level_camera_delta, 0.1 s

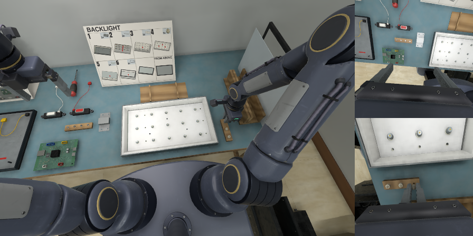R 231 688 362, 0 100 0, -14 0 99, 11. L -396 402 297, 0 100 0, 99 0 15, 110. Base. Head -8 62. Camera 736, 0 88 47, 100 0 0

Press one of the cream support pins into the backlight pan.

R482479502500500500496 L500500500500500500500 B500500500
